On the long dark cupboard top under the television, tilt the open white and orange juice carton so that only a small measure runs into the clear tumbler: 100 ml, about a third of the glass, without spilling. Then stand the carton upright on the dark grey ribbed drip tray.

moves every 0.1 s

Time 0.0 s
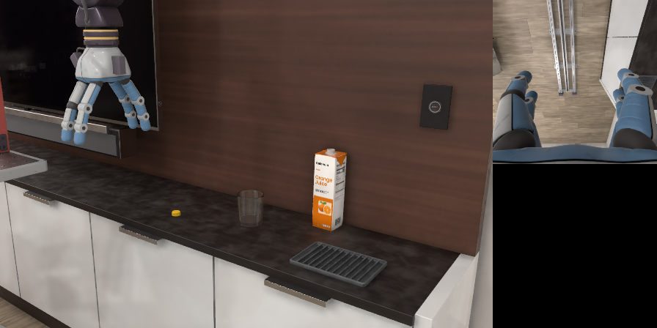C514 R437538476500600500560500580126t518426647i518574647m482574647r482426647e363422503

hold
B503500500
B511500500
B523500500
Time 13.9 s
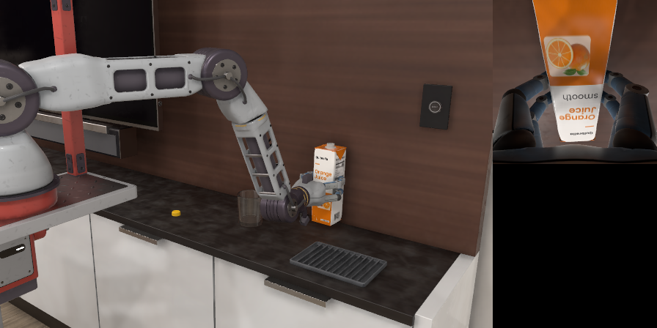C514 R559599592560501580420500560061t519463646i518540646m482540646r482463646e484516520

R496479498
R494480496
R491477496
R490476495
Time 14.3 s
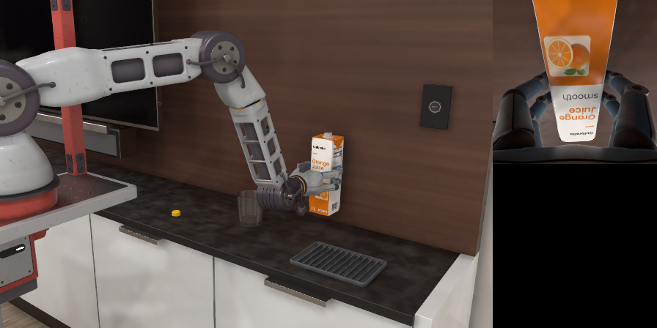C514 R556591591560501580420500560061t519463646i518540646m482540646r482463646e483507520

R487476495
R487478494
R485479494
R486480493
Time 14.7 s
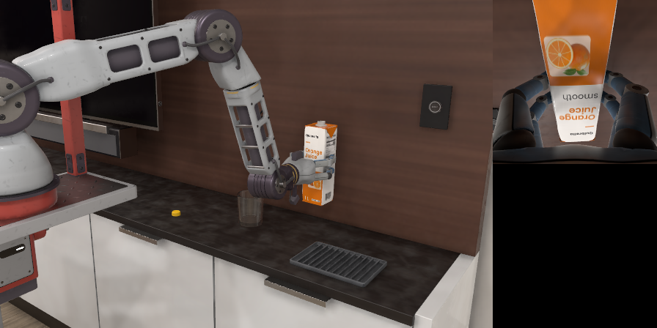C514 R551584589560501580420500560061t519463646i518540646m482540646r482463646e481496519

R486482494
R487485494
R487487495
R489489495
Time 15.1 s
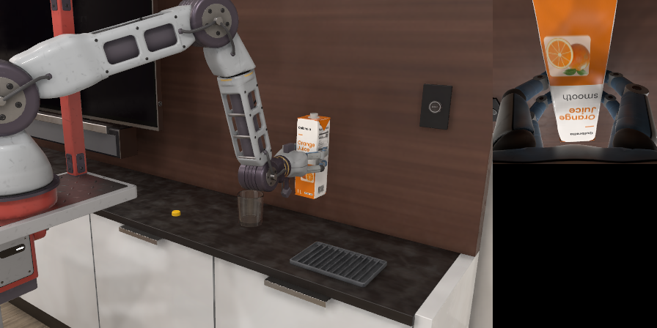C514 R545577586560501580420500560061t519463646i518540646m482540646r482463646e479489519

R491491496
R493493497
R495495498
R497497498
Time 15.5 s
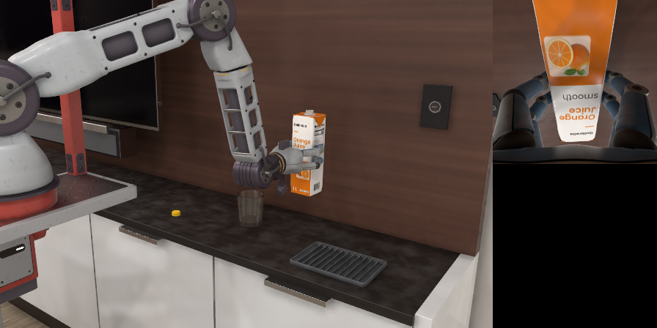C514 R542575585560501580420500560061t519463646i518540646m482540646r482463646e478486518

R499497499
hold
hold
hold
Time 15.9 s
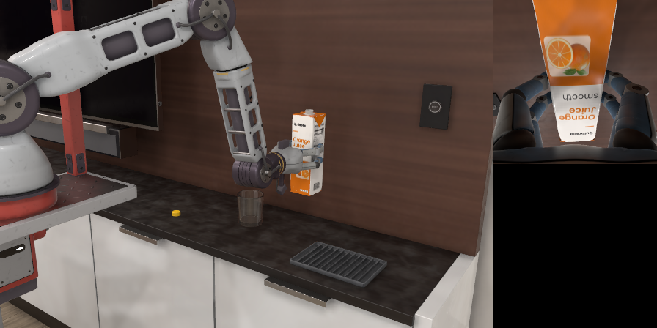C514 R542575584560500580420500560061t519463646i518540646m482540646r482463646e478485518

hold
hold
hold
hold
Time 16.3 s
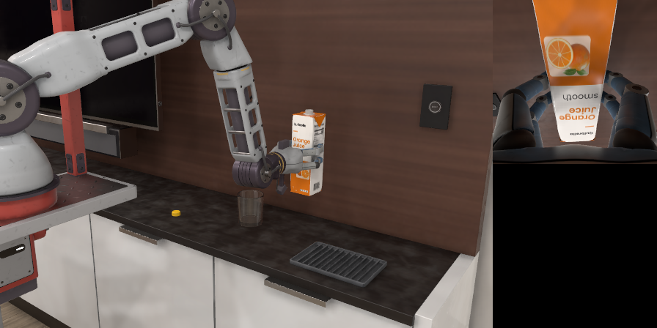C514 R542575584560500580420500560061t519463646i518540646m482540646r482463646e478485518

hold
hold
hold
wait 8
R499498500
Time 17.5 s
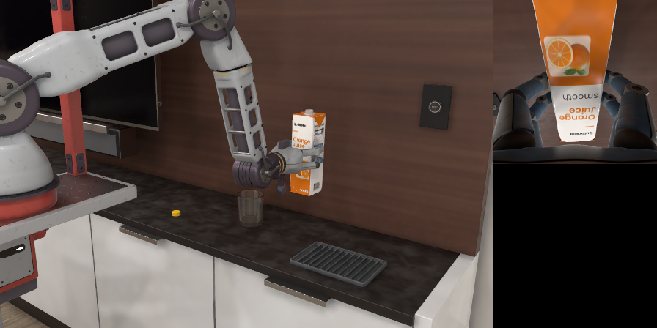C514 R542575584560500580420500560061t519463646i518540646m482540646r482463646e478485518

R498498500501500500500
R495498501
R493498501
R491497502
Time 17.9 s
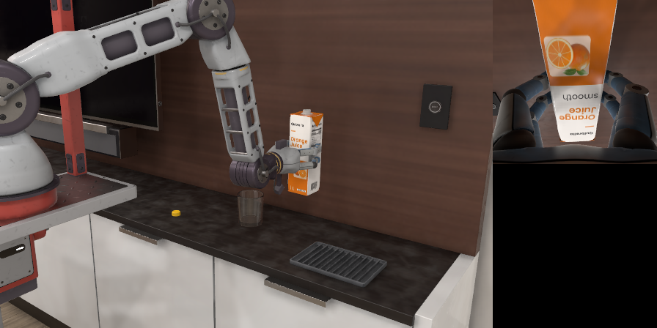C514 R540575585560500580420500560061t519463646i518540646m482540646r482463646e478485519

R490497503
R487497504
R485498505
R483498505501500501500
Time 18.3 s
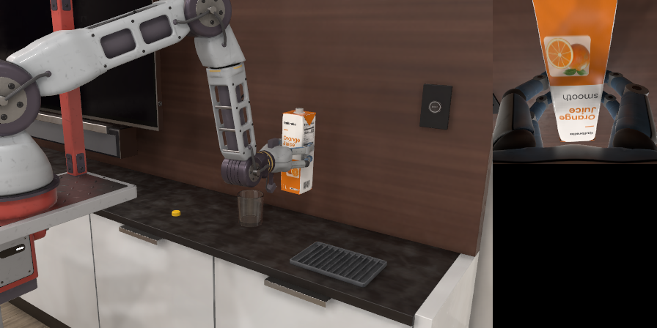C514 R534574586560500580420499560061t519463646i518540646m482540646r482463646e476484521

R482497506
R479497507501500501500
R478497508502500501500
R476496509502500502500
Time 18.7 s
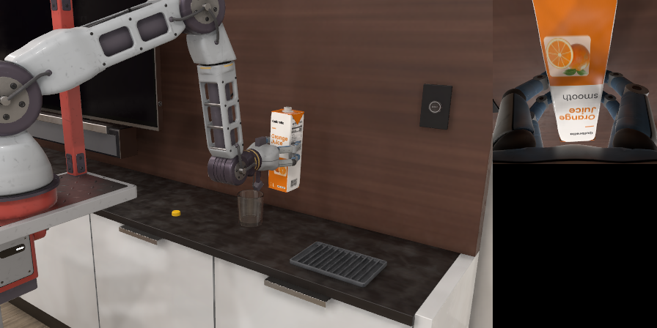C514 R527574589560500580420497560061t519463646i518540646m482540646r482463646e472482525

R475496510502500502500
R473496511502500503500
R473498511503500503500
R473498512504500504500
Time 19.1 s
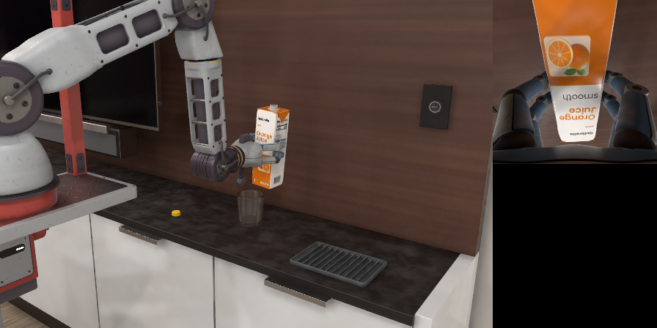C514 R516573593560500580420492560061t519463646i518540646m482540646r482463646e466480531

R474499512504500504500
R475499513504500504500
R476500513504500505500
R477502512504499505500
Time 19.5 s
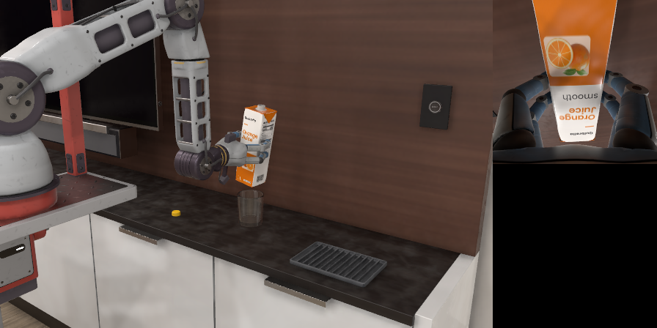C514 R505574598560500580421483559061t519463646i518540646m482540646r482463646e459480538

R478502512504499505500
R480504511504500506500
R480505512505500506500m501471494r501530492
R482507511505500506500
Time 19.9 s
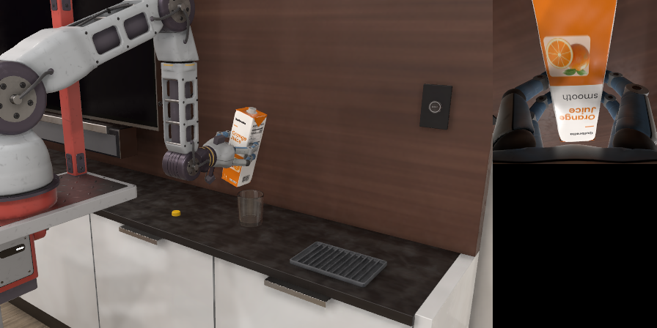C514 R497575602560500580422474558061t519463646i518540646m482540646r482463646e454481544

R483509510505500506500
R485510509505500506500
R487512509505500506500
R489512508505500506500
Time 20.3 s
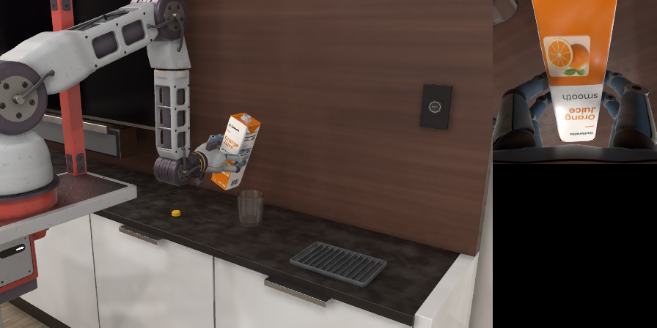C514 R491581607560500580426462555061t519463646i518540646m482540646r482463646e449486550

R491511507504500505500
R495507503
hold
R500499500
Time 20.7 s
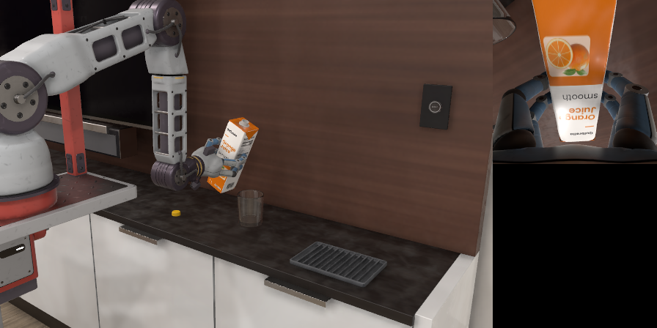C514 R489584608560500580427459554061t519463646i518540646m482540646r482463646e448490552

hold
hold
hold
hold
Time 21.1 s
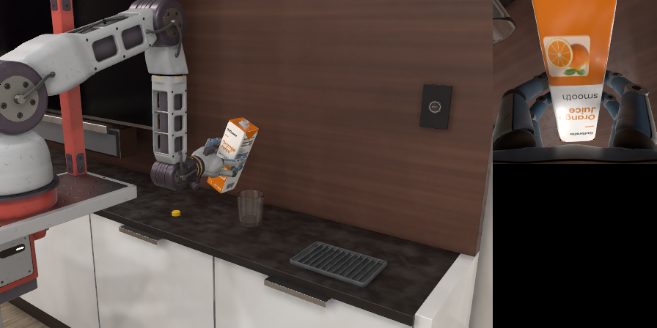C514 R489584608560500580427459554061t519463646i518540646m482540646r482463646e448490552

R501498499 B498500500
R502498498 B497500500
R504499497 B495500500
R506499495 B493500500
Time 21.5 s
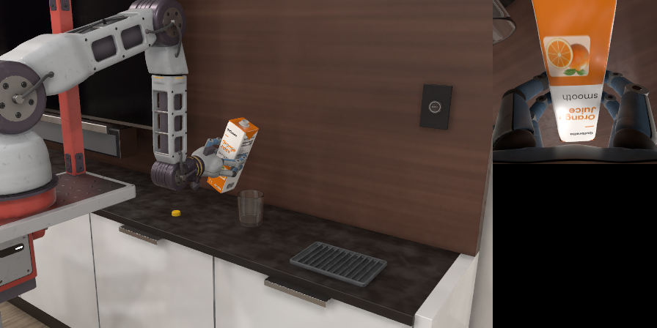C514 R489584608560500580427459554061t519463646i518540646m482540646r482463646e448489552

R507499494 B491500500
R508498493 B489500500
R510498493 B488500500
R511498492 B486500500
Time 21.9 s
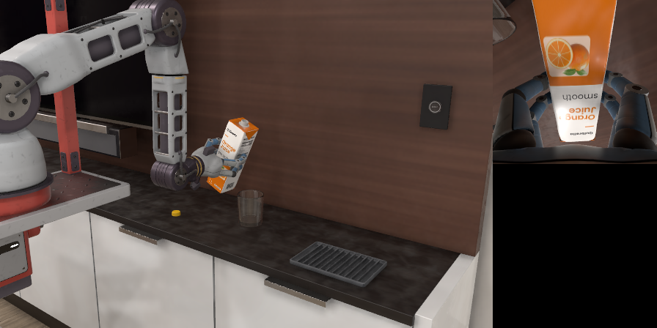C514 R489584608560500580427459554061t519463646i518540646m482540646r482463646e447489552

R512499491 B485500500
R513499490 B484500500
R513498490 B484500500
R514498490 B483500500
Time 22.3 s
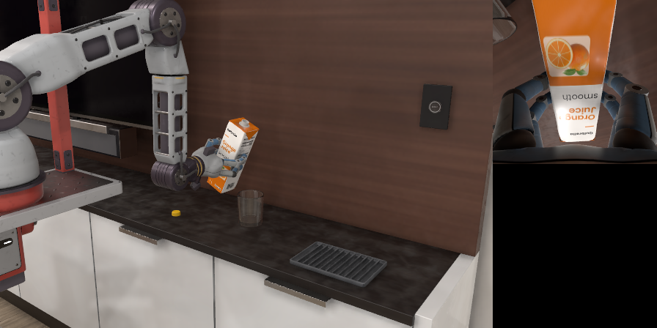C514 R489584608560500580427459554061t519463646i518540646m482540646r482463646e447490553

R513498490 B483500500
R514499490 B483500500
R513499490 B484500500
R513498490 B484500499
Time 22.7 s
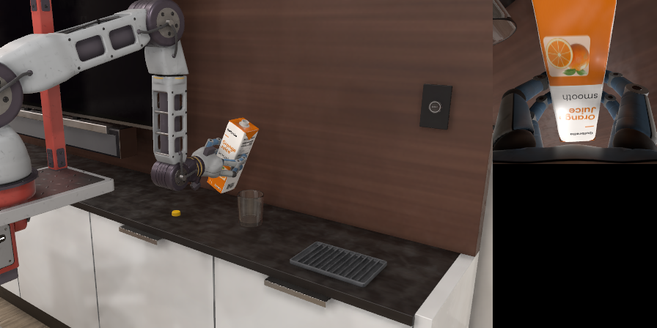C514 R489584608560500580427459554061t519463646i518540646m482540646r482463646e446490552

R511498491 B485500499
R511498492 B486500500
R509499493 B488500501
R509498493 B490500500
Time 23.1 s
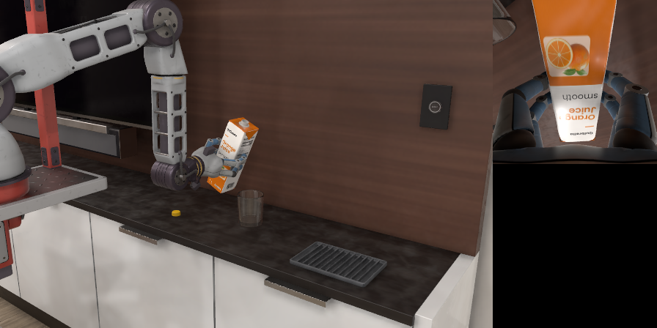C514 R489584608560500580427459554061t519463646i518540646m482540646r482463646e445490552

R507499495 B491500500
R506498496 B493500500
R503499498 B495500500
R502498498
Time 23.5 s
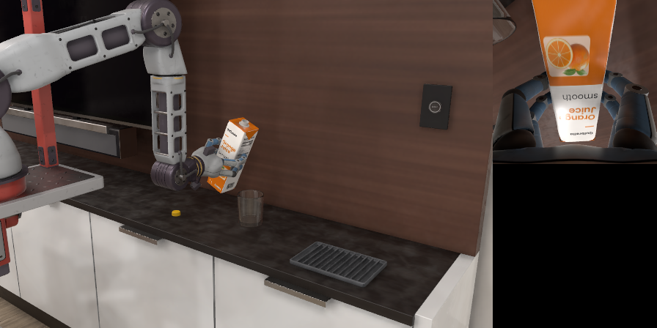C514 R489584608560500580427459554061t519463646i518540646m482540646r482463646e445490552

hold
hold
hold
R500500500
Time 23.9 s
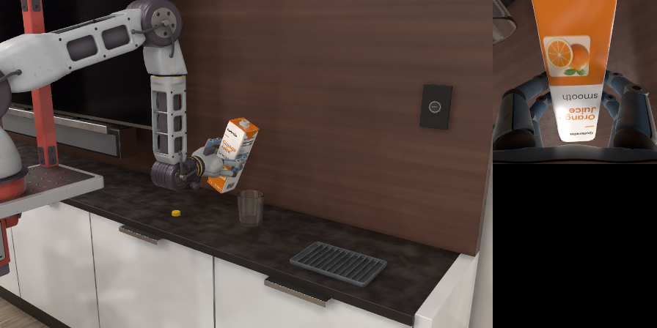C514 R489584608560500580427459554061t519463646i518540646m482540646r482463646e445490552

R499501500
R499503501
R498505501501500501500
R497509502502500502500
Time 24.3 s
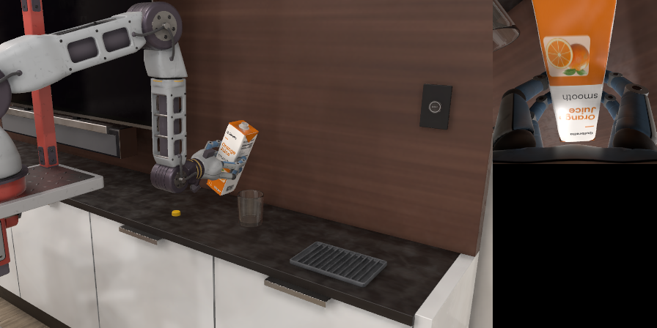C514 R488586608560500580427458554061t519463646i518540646m482540646r482463646e445491552

R496511502502500502500i501471493m501471494r501530492
R496513503503500503500
R495514503503500504500i501471493m501471494r501530492
R495514504504500505500i501471493m501471494r501530492
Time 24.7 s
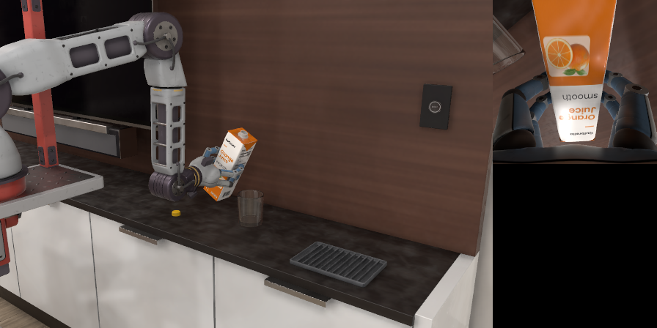C514 R487591609560500580429454553061t519463646i518540646m482540646r482463646e445497555

R495513504504500505500t500522494i501471493m501471494r501530492
R495512504504500505500i501471493m501471494r501530492
R494512503504500505500i501471493m501471494r501530492
R495510503505500506500t499521495i501471494m501471495r501530492
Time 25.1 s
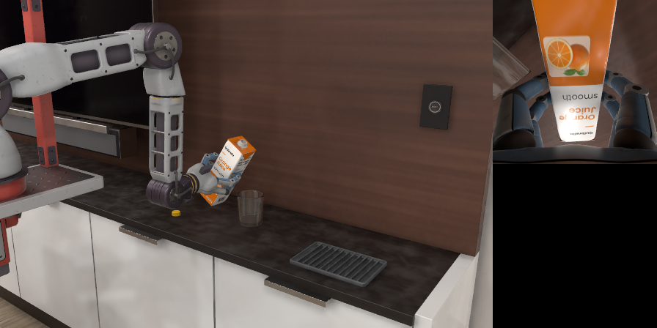C514 R484598611560500580433445550061t519463646i518540646m482540646r482463646e444503557

R496508503504500506500i501471494m501471495r501530492
R497506503504500505500i501472494m501471495r501530492
R497504502504500504500i501472493m501471494r501530492
R497503501503500504500
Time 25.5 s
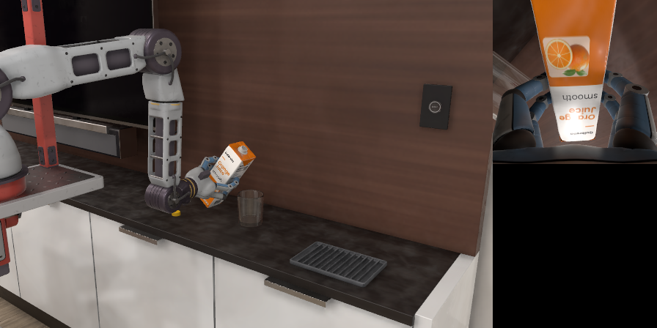C514 R483601612560500580437439547061t518463646i518540646m482540647r482463646e443506559

R498501501502500503500
R499500501
R499500501501500501500
R499499500501500501500
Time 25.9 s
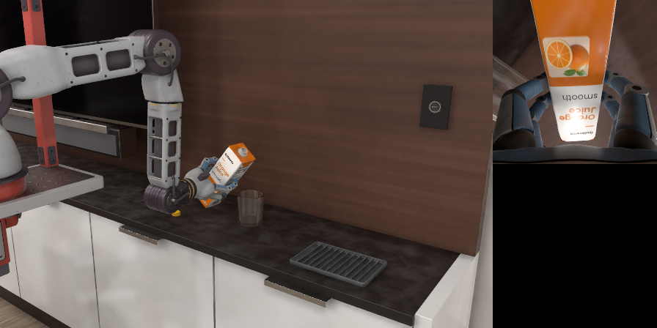C514 R483602612560500580438436546061t518463646i518540646m482540647r482463646e443507560

hold
hold
hold
R500499501502500501500
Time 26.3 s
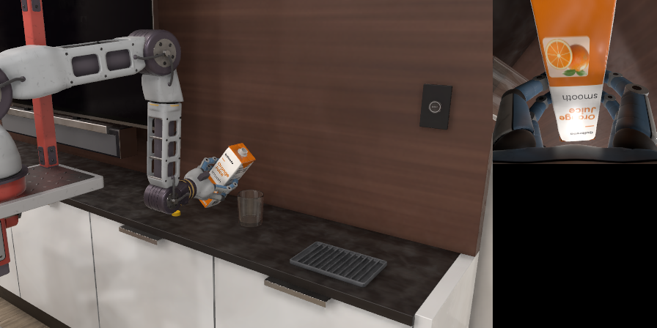C514 R483601612560500580439436546061t518463646i518540646m482540647r482463646e443507560

R499501502502500502500
R498502502503500503500
R497501501503500503500
R498501501503500504500
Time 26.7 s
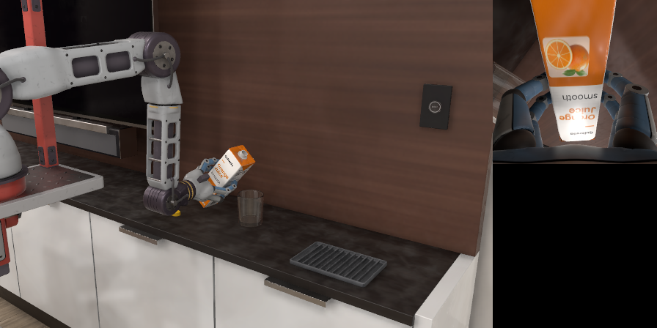C514 R482603613560500580441432544061t518463646i518540646m482540647r482463646e442508560

R498501501502500503500
R498501502502500503500
R498501501503500503500
R499500501
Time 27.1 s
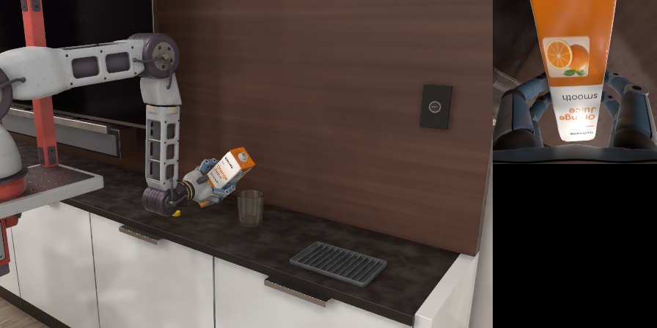C514 R481604613560500580444428541061t518462646i518540646m482540647r482463646e442509561

hold
hold
hold
R501496499498500498500
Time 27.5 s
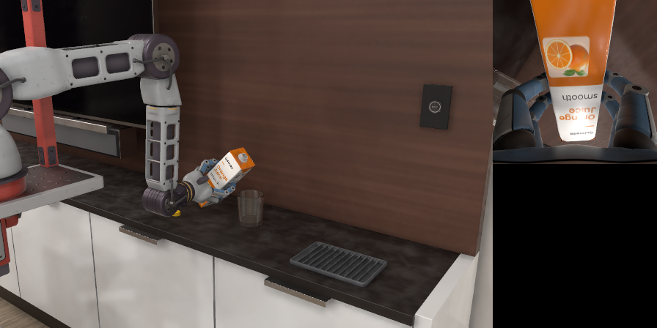C514 R481604613560500580444428542061t518462646i518540646m482540647r482463646e442509561

R503494497497500495500
R505491496495500493500
R507490495494500492500
R506488496494500492500
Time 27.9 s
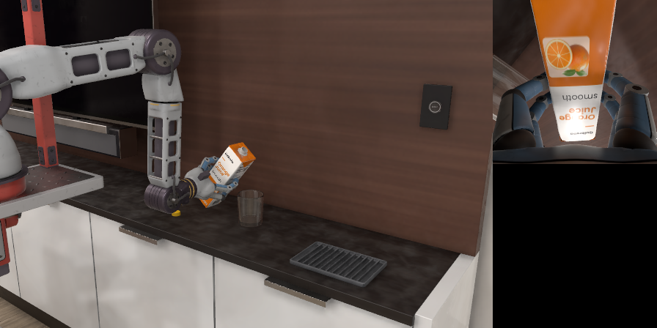C514 R483601612560500580438437546061t518463646i518540646m482540647r482463646e443507559

R505491496496500494500
R502494498498500497500
hold
hold
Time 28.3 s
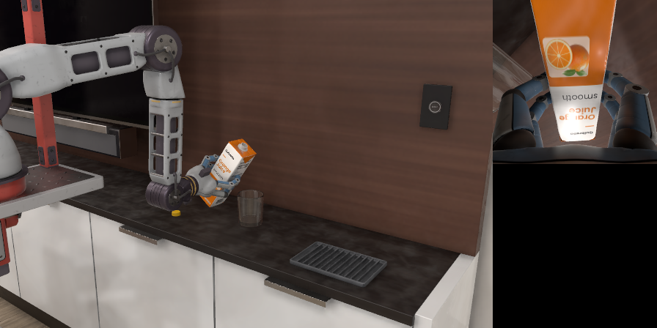C514 R484599611560500580435442549061t518463646i518540646m482540647r482463646e444504558

hold
hold
hold
hold
